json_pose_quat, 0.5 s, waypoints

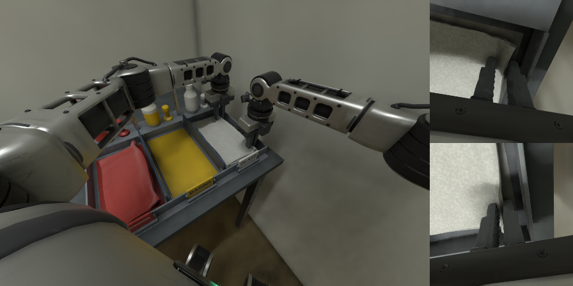R 489 70 851, 0 1 -100, 85 -53 -1, 7. L 595 237 850, 0 0 -100, 85 -53 0, 16. Base. Head 25 46. Camera 113 34 1222, 63 29 -72, 42 -91 0
{"right": {"position": [0.489, 0.070, 0.851], "rotation": [0.004, -0.875, -0.484, -0.002], "gripper": 0.007}, "left": {"position": [0.595, 0.237, 0.850], "rotation": [0.000, -0.876, -0.482, -0.002], "gripper": 0.016}, "base": [0.000, 0.000, 0.000], "head": [0.435, 0.801]}

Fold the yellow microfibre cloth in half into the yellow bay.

{"right": {"position": [0.493, 0.067, 0.861], "rotation": [0.004, -0.875, -0.485, -0.002], "gripper": 0.018}, "left": {"position": [0.599, 0.234, 0.862], "gripper": 0.019}}
